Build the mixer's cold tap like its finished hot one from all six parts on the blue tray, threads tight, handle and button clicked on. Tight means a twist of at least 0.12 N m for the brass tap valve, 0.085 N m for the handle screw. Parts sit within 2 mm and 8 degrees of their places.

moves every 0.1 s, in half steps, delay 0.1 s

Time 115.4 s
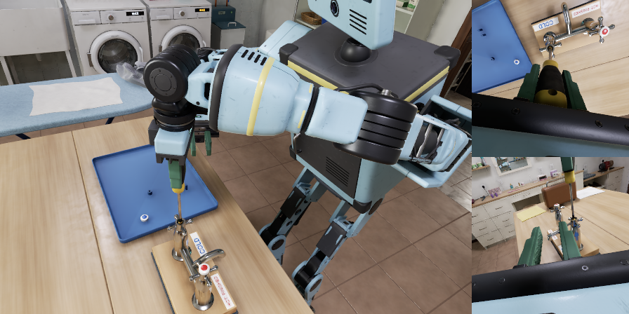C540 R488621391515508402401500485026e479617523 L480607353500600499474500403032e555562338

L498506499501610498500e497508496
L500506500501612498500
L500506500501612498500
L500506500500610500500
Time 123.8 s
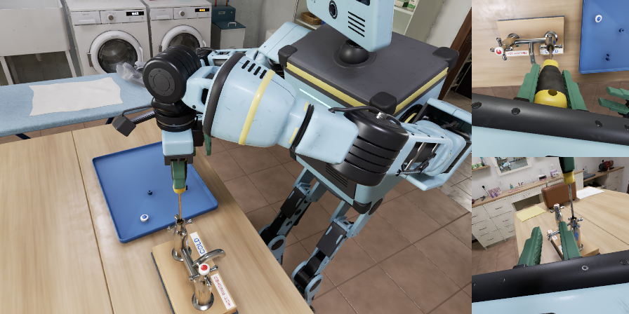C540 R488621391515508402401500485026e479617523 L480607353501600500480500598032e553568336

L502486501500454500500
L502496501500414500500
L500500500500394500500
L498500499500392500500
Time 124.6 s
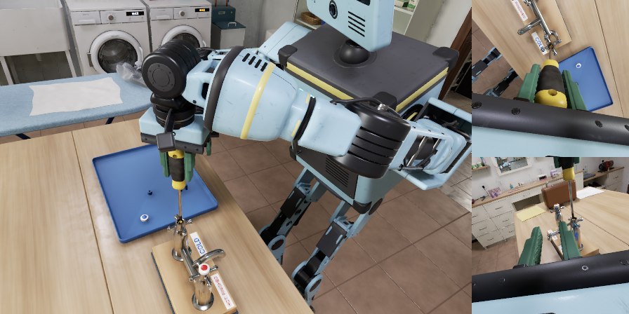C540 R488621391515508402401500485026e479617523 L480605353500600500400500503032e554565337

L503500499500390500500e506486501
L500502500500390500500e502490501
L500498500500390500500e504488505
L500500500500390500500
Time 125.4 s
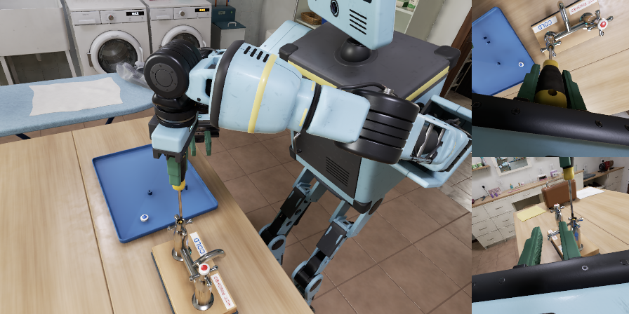C540 R488621391515508402401500485026e479617523 L480605353500600500503500400032e556560339

L500500500499392502500e502484508
L502498501500390500500e502482513
L502500501500390500500e498486512
L499494502500390500500e502482513
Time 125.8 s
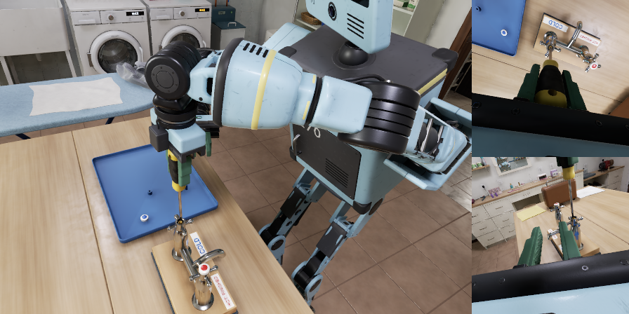C540 R488621391515508401401500485026e478617523 L480605353499600500574500433032e557557341

L500502500500390500500
L498500499500390500500
L501504498501390498500
L500496500500398500500
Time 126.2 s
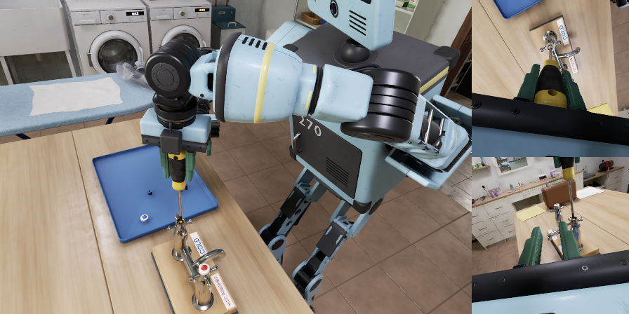C540 R488621391515508402401500485026e479617523 L480605353500600500600500508032e556554343

L500496500500436500500
L499500502500476500500
L500502500
hold
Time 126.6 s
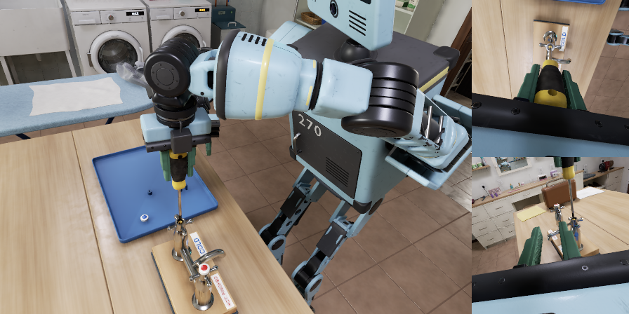C540 R488621391515508402401500485026e479617523 L480605353500600500593500537032e556553344

hold
L500502500500506500500
L498504499498512499500
L501508498498510499500
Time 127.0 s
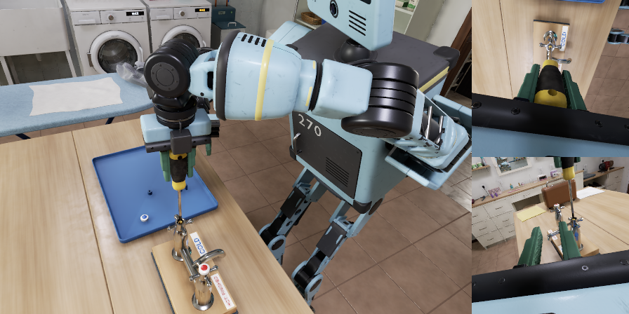C540 R488621391515508402401500485026e479617523 L480606353500600499595500532032e556554344

L500508500
L500508500
L500508500
L500508500
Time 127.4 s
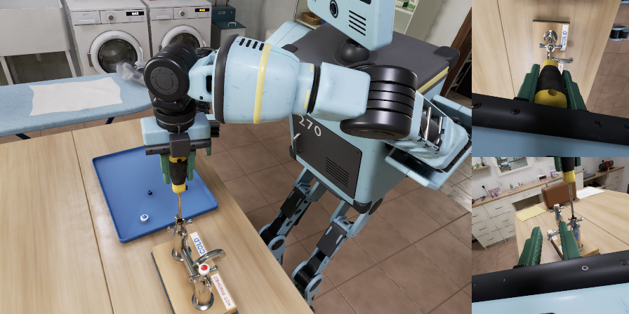C540 R488621391515508402401500485026e479617523 L480607353501600499595500531032e556554344

L500506500
L500508500500500500500
hold
hold
L500508500500546500500
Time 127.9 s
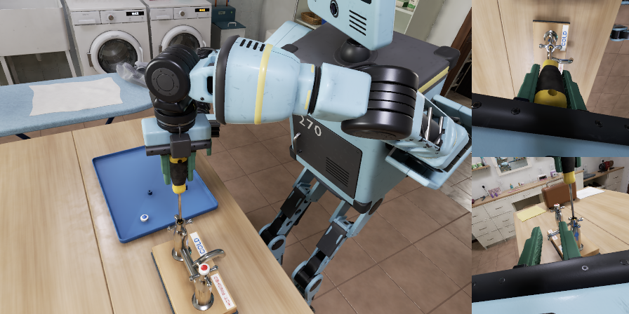C540 R488621392515508402401500485026e479617523 L480608353500600499595500531032e556554343

L500508500500590500500
L498508499501608498500
L498508499501610498500
L500508500500612500500e500512488
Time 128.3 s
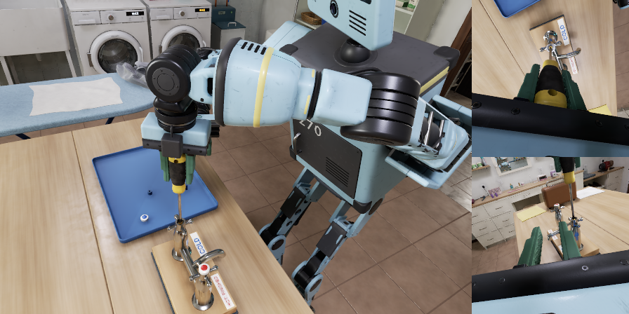C540 R488621391515508402401500485026e479617523 L480608353500600499598500480032e556556341

L500508500500612500500e501510489
L500508500500612500500e497514489
L498508499501612498500e497516489
L498508499501612498500e497518489
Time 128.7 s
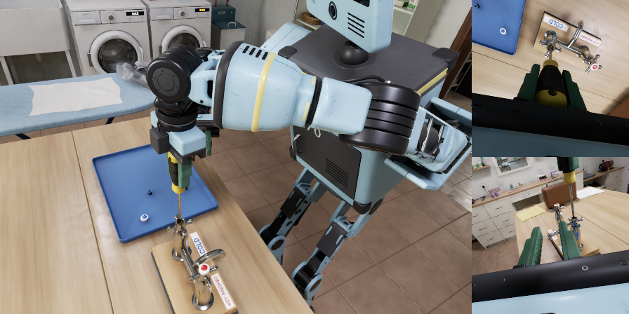C540 R488621392515508402401500485026e479617523 L480608353499600499543500410032e556559339

L498508499501612498500e500516491
L501508498502610501500
L501508498500610500500
L500508500500612500500
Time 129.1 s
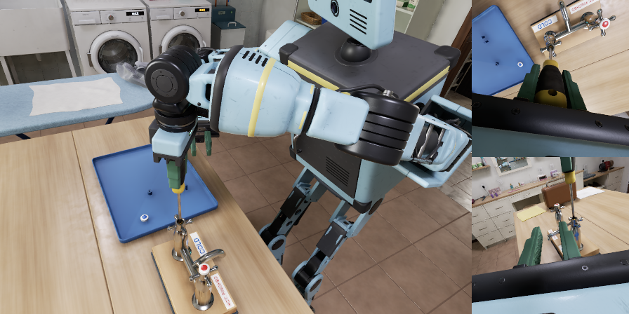C540 R489621392515508402401500485026e479617523 L480608353499600500464500407032e556562337

L498508499501610498500
L500508500501610498500
L500510500500610500500
L500510500500612500500
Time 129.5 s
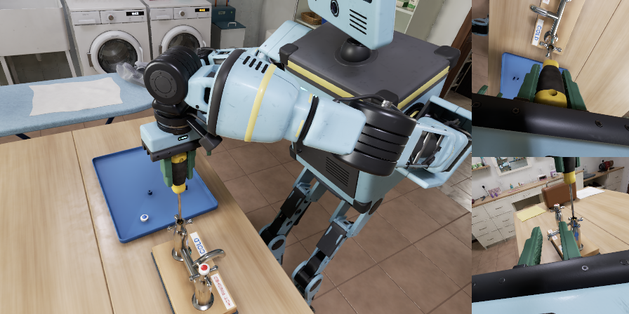C540 R488621392515508402401500485026e479617523 L480608353500600501408500462032e555565336

L500510500501612498500
L498510499501610498500
L500510500501610498500
L500510500500612500500e496506500
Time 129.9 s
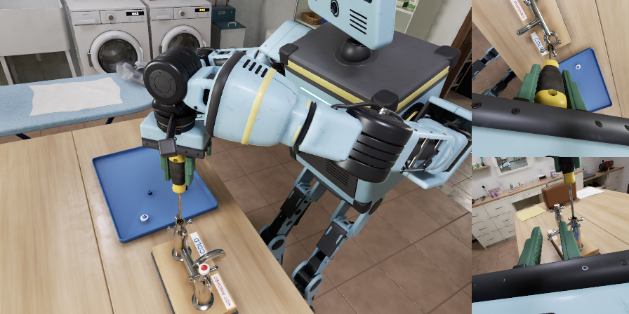C540 R488621392515508402401500485026e479617523 L480608353500600501409500541032e554568336

L499508502500612500500
L497508501500612500500
L497508501501604498500
L497502501500566500500
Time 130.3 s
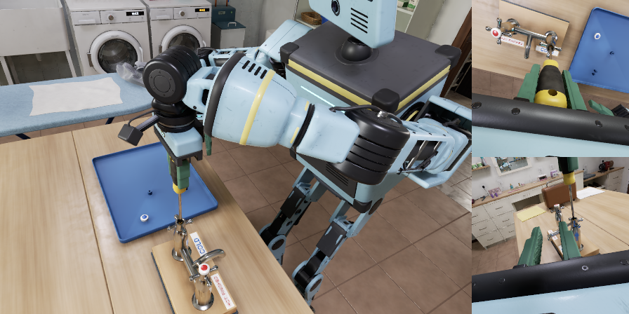C540 R488621391515508402401500485026e479617523 L480608353501600500467500594032e553568337

L499496502500524500500
L500490500
L502484501500494500500
L502488501500456500500
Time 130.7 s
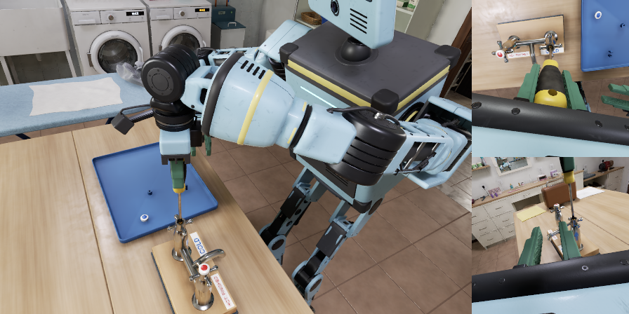C540 R488621391515508402401500485026e479617523 L480606353501600500485500599032e553568337

L500496500500414500500
L498500499500394500500
L498500499500390500500
L500500500500392500500e504488500
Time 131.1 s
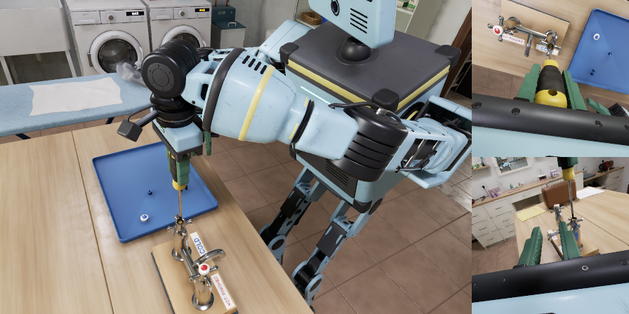C540 R488621391515508402401500485026e479617523 L480605353501600500431501572032e553567338

L500502500500390500500e504486500
L500500500500390500500
L498498499499390502500
L498498499499390502500
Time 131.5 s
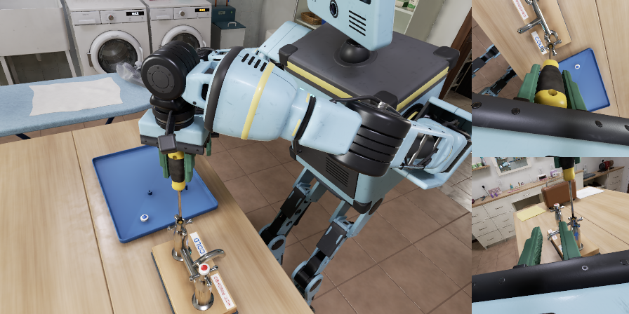C540 R488621391515508402401500485026e479617523 L480606353501600501400501499032e554564338

L500502500500390500500
L500500500500390500500
L500498500500390500500
L502498501500390500500e507484504
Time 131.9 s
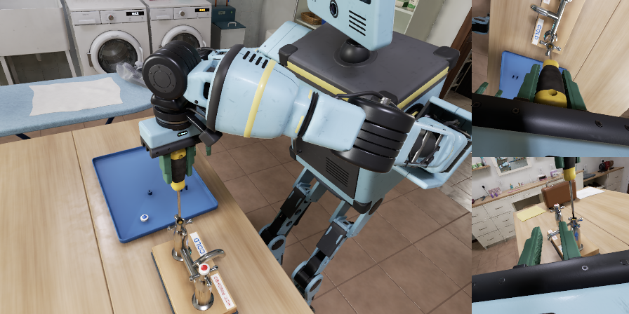C540 R488621391515508402401500485026e479617523 L480605353500600500432500427032e555563338

L503500499500390500500e507482504
L501500498500390500500e506484506
L501500498500390500500
L500500500500390500500
